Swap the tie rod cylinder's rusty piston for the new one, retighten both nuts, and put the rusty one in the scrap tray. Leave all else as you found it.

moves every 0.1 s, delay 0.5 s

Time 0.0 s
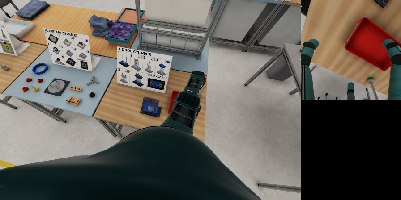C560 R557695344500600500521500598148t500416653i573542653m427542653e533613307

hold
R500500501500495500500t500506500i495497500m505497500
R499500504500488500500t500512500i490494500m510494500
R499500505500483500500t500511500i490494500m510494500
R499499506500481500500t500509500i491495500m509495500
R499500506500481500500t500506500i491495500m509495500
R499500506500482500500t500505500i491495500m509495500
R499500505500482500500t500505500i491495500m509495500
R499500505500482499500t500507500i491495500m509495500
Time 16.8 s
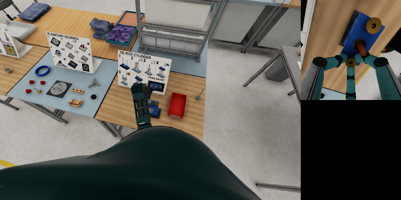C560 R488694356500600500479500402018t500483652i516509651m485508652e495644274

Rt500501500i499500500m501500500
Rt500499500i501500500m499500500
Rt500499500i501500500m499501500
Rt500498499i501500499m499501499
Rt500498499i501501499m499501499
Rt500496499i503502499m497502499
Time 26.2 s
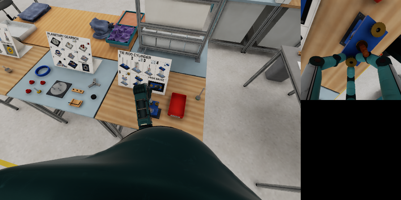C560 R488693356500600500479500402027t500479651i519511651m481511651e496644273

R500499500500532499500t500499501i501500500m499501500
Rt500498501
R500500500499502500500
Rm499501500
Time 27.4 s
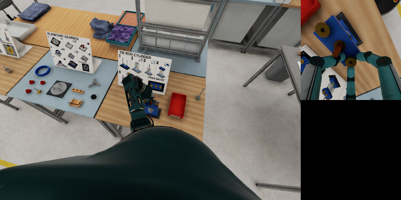C560 R488693355500600500401500483028t500478653i520511653m481511653e488636289

R500499500500477500500i486492492m514492492
R500499500500456501500t500515492i482490489m517490490
R500499499501446501500t500518491i479488487m520488488
R500498499501445500500t500520489i476486483m524486484
R499498499501445500500t500523487i473484481m527484481
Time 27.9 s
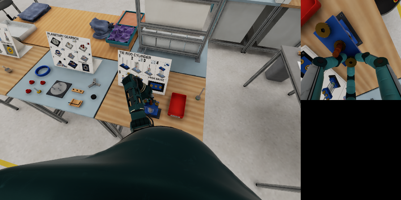C560 R488693355500600500402500482021t500481652i516509652m484509652e488636289

R499498500501448500500
R500497500501467500500
R500497500501488500500
hold
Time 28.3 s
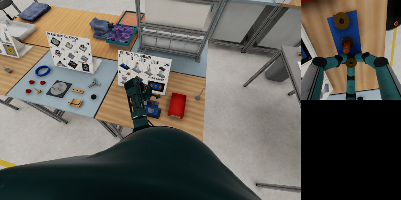C560 R488693356499600499432499427020t500482652i516509652m484509651e493642278

hold
Rt500517491i479488487m520488487
Rt500506497i492496496m507496496
Rt500499500i501500500m499500500
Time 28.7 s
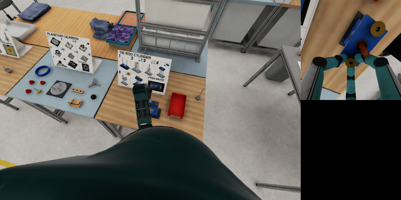C560 R488693356500600500485500401019t500482652i516509651m485509651e496644273

Rt500499500
Rt500498500i501501500m499501500
Rt500498500i501501500m499501500
Rt500497499i501501499m498501499
Rt500498500
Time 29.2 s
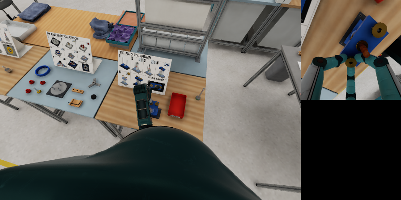C560 R488693356500600500485500401021t500482652i516509652m484509651e496644273

Rt500499500
Rm499501500
R500501499500504500500t500499500i501501500m499501501
R500501499499523500500i501501501
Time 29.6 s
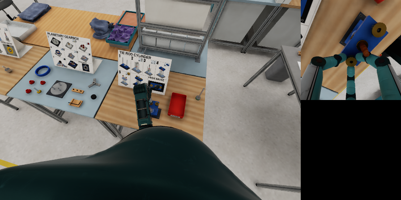C560 R488693356500600500485500401026t500479652i519511652m482510652e496644273

R500501499499544500500t500498501m499501501
R500500501500554500500
R499500502500556500500
R499500501500556500500
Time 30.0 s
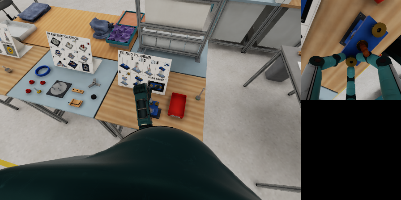C560 R488693356500600500483500401029t500477652i519511651m481511651e496644273

R500500500500551499500
R501500500500532499500
R501499501500512499500
hold
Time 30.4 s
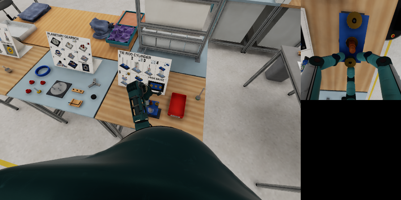C560 R488693356499600500421499438032t500475653i521512652m480512652e491641281

hold
hold
hold
Rt500506500i496498500m503498501
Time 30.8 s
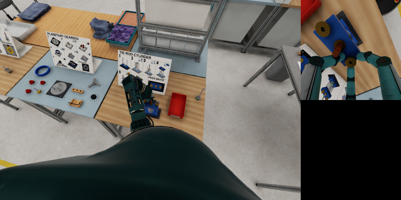C560 R489693355500600501402500483032t500475653i521512652m480512652e489636288

hold
Rt500506500i496498500m504498500
R500500499t500502499i499499499m502499499
Rt500508496i490494495m510494495
Rt500513493i484491491m516491491
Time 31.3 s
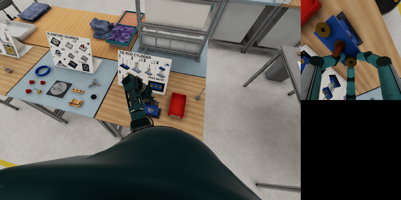C560 R489693356500600500401500483030t500476653i520512652m480512652e488636289

R499500500499487500500t500516492i481489489m519489489
R499500500499465501500t500516492i480489488m519489488
R500499499500450501500t500517492i480488488m519489488
R500499499501445500500t500519490i477486485m522487486
R500499499501444500500t500522488i474485483m525485483
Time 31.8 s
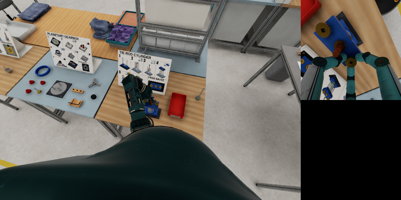C560 R488693355500600500401500483021t500481652i517510652m484509652e488636289

R500498499500444500500t500524486i472484480m528484480
R500498500501457500500m527484480
R500498500502479501500m527484481
Rt500523487
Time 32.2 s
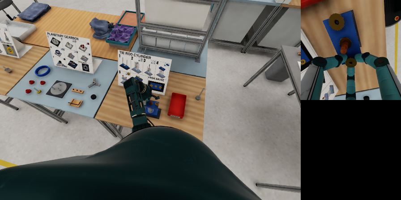C560 R488693356499600499424499435020t500482652i516509651m485509651e492641279

hold
hold
R500498500500500500500t500512494i485491491m515491491
Rt500499500i499500500m501500500
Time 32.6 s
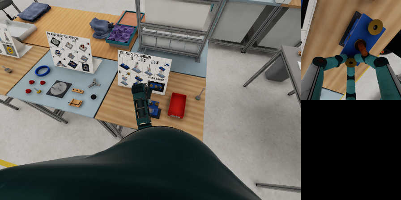C560 R488693355501600499484500401019t500483651i516509651m485509651e496644273

Ri501500500m499500500
Rt500499500i501501500m499501500
Rt500499499i501501499m499501499
Rt500498499i501501499m499501499
Rt500498500
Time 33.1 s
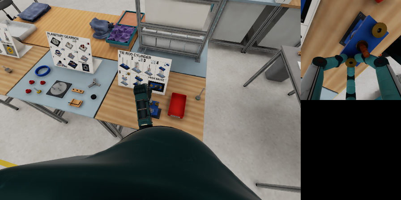C560 R488693356500600500485500401020t500482652i516509651m484509652e496644273

hold
R500501499499512500500m499501501
R500501499499535500500t500499501i501501501m498501501
R499501500500550500500t500498501i502501501m498501501
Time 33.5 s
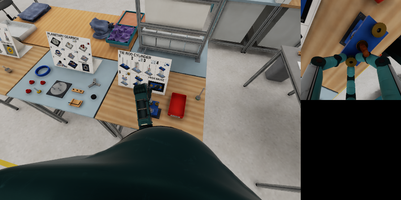C560 R488693356500600500485500401025t500480651i518511651m482510651e496644273

R499500501500555500500
R500500501500556500500
R500500501500556499500
R500500500499543499500m499501501
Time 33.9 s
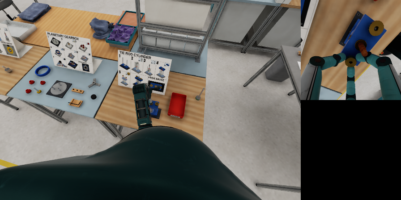C560 R488693356500600499472499404027t500478652i519511651m481511652e495644274

R501500500499521499500
R501500500
hold
R500500499500500500500
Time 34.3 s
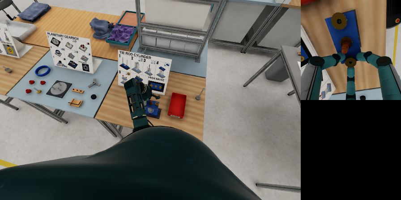C560 R488693355499600501406499465031t500476653i520512652m480511652e490638285

hold
R500500500
Rt500505500i497498501m505497500
hold
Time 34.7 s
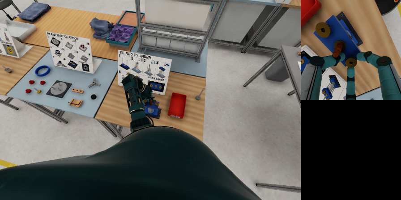C560 R489693356500600500401500483031t500476653i520512652m479512653e488636289

Rt500505500i496498500m506497499
Rt500501499i498499499m502499499
Rt500508496i490494495m511494494
Rt500515493i482490490m519489489
Rt500516492i482489489m520488488
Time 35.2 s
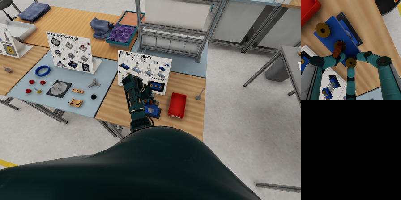C560 R489693355500600500401500483028t500478653i520511653m481511653e488636289

Rt500516492i481489488m521488487
R500499500500487501500
R499499500500465501500
R499498499500450500500t500517491i479488487m522487486
R500498499501446500500
R500498499501444500500t500520489i477486484m525485483
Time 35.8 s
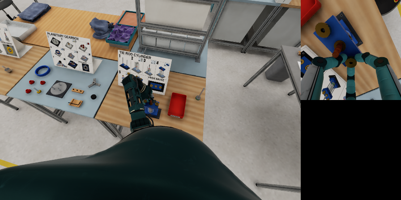C560 R489693355500600500401500483021t500482652i516509652m484509652e488636289

R500498499500444500500t500522488i474485482m527484481
R500497500501457500500t500523487i473484481m529483480
R500497500501479501500
Rm528483480
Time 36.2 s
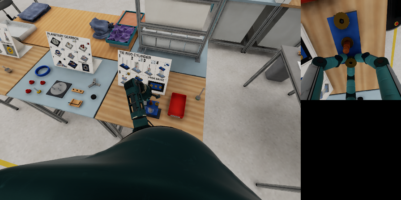C560 R488693355500600499432499427020t500482652i516509651m484509652e492641279

hold
hold
Rt500512494i486492492m515491491
Rt500499500i499500500m501500500
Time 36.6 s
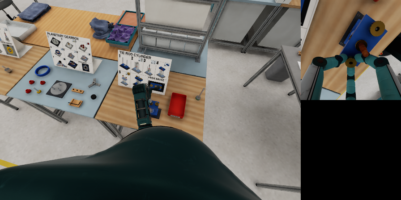C560 R488693355501600500484500401019t500482652i516509651m485509652e496644273

Ri501500500m499500500
Rt500499500i501501500m499501500
Rt500498499i501501499m499501499
Rt500497500i501501499m498501499
hold
Rt500499500
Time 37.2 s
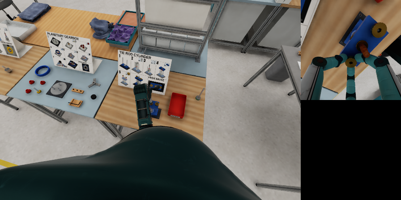C560 R488693356500600500485500401021t500481652i516510652m484509652e496644273

R500501499500512500500m498501500
R500501499500534500500t500499501i501501501
R499501500499550500500t500498501
R499500501500555500500m499501501
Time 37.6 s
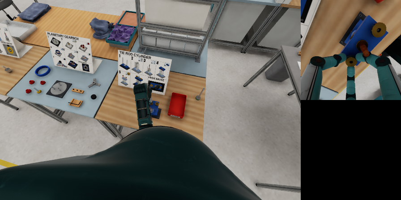C560 R488693356500600500485500401027t500478651i519511651m482511652e496644274

R500500501500556499500i501501500
R500501501500556499500
R500500501500543499500
R501499500499521499500
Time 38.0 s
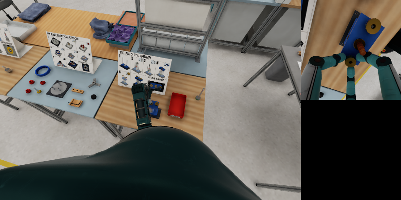C560 R488693355499600500463499407029t500478652i519511651m480512652e494644275

R501499499499506500500
hold
hold
hold
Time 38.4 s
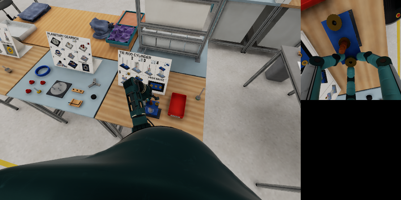C560 R488693356500600501404500473032t500476652i521512652m479512653e489637287

Rt500503500i498499501m503498500
Rt500505500i497498501m505497500
Rt500505500i496498500
R500500500t500505500i495497500m505497500
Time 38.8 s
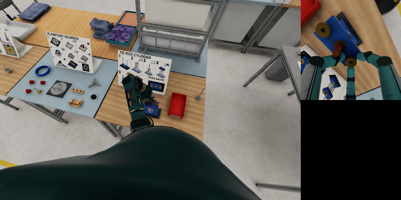C560 R489693355500600500401500483032t500476652i521512652m479512653e488636289

Rt500505497i492496496m507496496
Rt500514493i482490490m518490489
R500500500500496500500t500519489i477486484m524486483
R500500500500477500500t500517491i479488486m522487486
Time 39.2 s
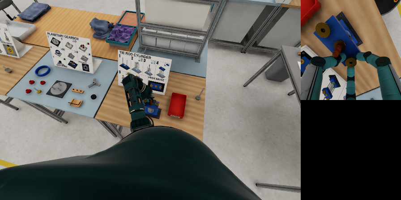C560 R489693355500600500401500483025t500480653i519511653m482510653e488636289

R499499500500456500500t500519490i477487485m523486485
R500498500500446501500t500522488i473485481m526485481
R500498500500444501500t500525485i470483477m530483477
R500498499501444500500i470483478
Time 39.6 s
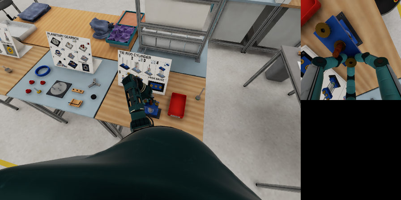C560 R489693355500600500402500481020t500482652i516509652m484509652e488636288

R500497499501448500500t500524486
R500497500501468501500m530482477
R500497500501488501500
hold
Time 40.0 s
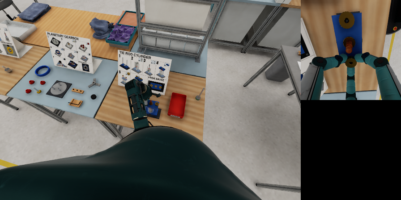C560 R488693356500600498440498420019t500482651i516509651m485509651e493642278

hold
Rt500519490i476486484m524486484
Rt500507497i491495496m509495496
Rt500499500i501500500m499500500
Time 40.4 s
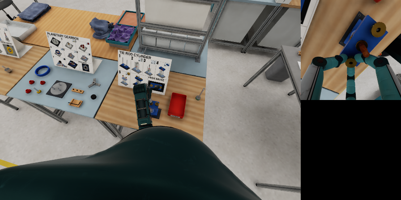C560 R488693356500600499485499401019t500482651i515509651m485509651e496644273

Rt500499500
Rt500498499i501501499m499501499
Rt500498499i501501499m499501499
hold
hold
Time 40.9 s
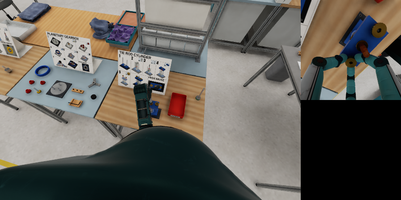C560 R488693356500600500485500401021t500481652i517510652m484509652e496644273

R500501499500504500500
R500501499500523500500
R499501499499544500500t500499501m499501501
R499501500500554500500t500498501i501501501m498501501
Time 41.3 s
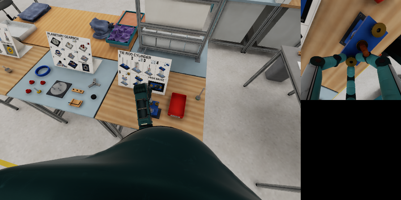C560 R488692356500600500485500401026t500479651i519511652m482510651e496644274

R500501501500555499500
R500500501500556499500
R500500501500552500500i501501500m499501500
R500500501500532500500
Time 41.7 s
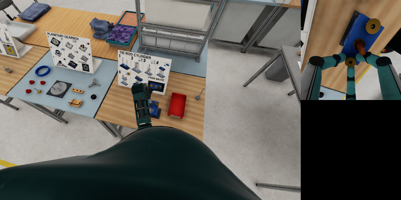C560 R488693356499600499453499411027t500478651i519511651m482511651e494643276

R501499500499511499500t500499500
R500499499499502500500t500499501
hold
R500500500
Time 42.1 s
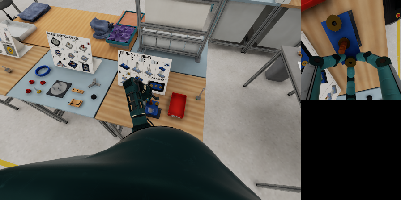C560 R489693355500600500406500465030t500477652i520511652m480511652e490639284

Rt500502500i499499500m502499500
Rt500505500i497498501m504498501
Rt500505500
Rt500505500i496498500m504498500
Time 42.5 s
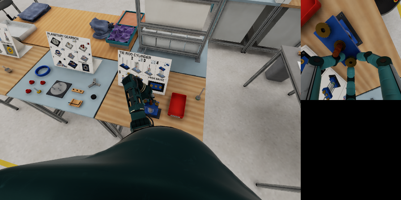C560 R488693355500600500401500483031t500476652i521512652m479512652e488636289

Rt500503499i496498498m504498498
Rt500510495i487493493m513493493
Rt500517491i480488487m521488487
Rt500519490i478487486m523487485
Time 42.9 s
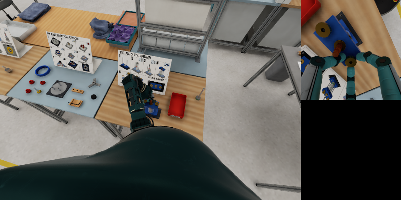C560 R488693355499600500401499483026t500480653i519511653m482510653e488636289

R500499500500496500500t500520489i475486484m525485483
R500499500500477500500t500522487i474485482m527485481
R499499500500456500500i473484481
R499499499501446500500t500522487m527484480
R500498499501445501500t500523487i472484480m528484480
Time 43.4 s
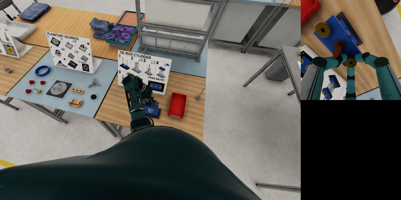C560 R489693355500600500401499483020t500482652i516509651m485509652e488636289

R500498499500444501500m528483479
R500498500501448500500t500523486
R500498500502468500500
R500497500501488500500
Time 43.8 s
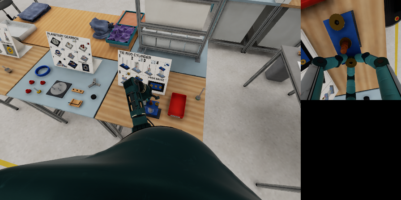C560 R488693356500600499425499434019t500483651i516509651m485509651e491641280

hold
hold
Rt500518490i478487485m523487485
Rt500506497i492495496m508495496
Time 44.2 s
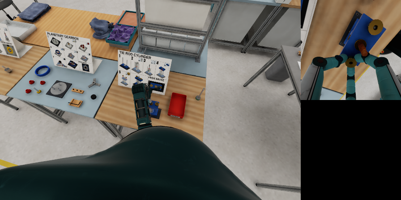C560 R488693355500600499481499402019t500483651i516509651m485509651e495644274

Rt500499500i501500500m499500500
R500498500t500499500
Rt500499500i501501500m499501500
Rt500498500i501501500m499501500
Ri501501499m499501499
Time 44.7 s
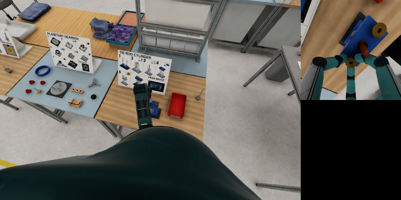C560 R488693356500600499486500401019t500482651i516509651m485509651e496644273

hold
hold
Rt500498500i501501500m498501500
R500500499500504501500i501501501m498501501
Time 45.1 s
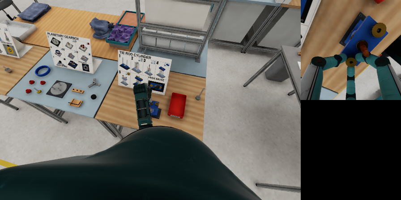C560 R488693356500600500485500401025t500480652i518511652m482510652e496644274

R500501499500523501500t500498501m498501501
R500501499499544500500t500498501i501501501
R500501501500554499500
R499500502500556499500
R499500501500556500500
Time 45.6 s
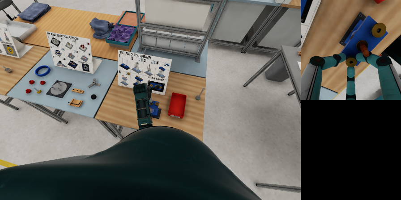C560 R488693356500600500483500401029t500478652i520511651m481511651e496644273

R500500501500552500500
R501499500500532499500
R501499500499511499500
hold
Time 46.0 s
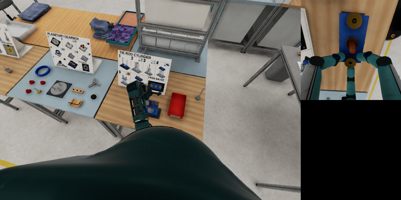C560 R488693355499600500422499438031t500476653i520512652m480512652e491641281

R500499500500500500500
hold
hold
Rt500503500i498499500m502499500
